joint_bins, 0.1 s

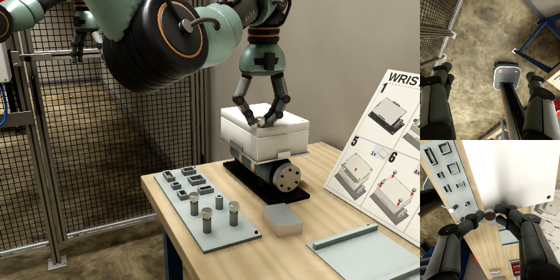R joints 7 24 101 25 -107 49, 446 -356 179, 0 0 -100, 72 -69 0, 18, tips 0 -18 146, 12 17 147, -12 18 146. L joints 28 9 87 9 -115 90, 547 297 242, 0 0 -100, 0 -100 0, 126, tips 0 75 145, 12 -74 147, -12 -74 147. Torso joints 932. Base. Camera -179 -666 384, 77 54 -34, 57 -82 -1

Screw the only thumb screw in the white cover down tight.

128 128 128 128 128 104 37 128 128 128 128 128 128 128 128 128 128 128 128 128 128 128 255 128 128 128 128 128 128 128 128 128 128 128 128 128
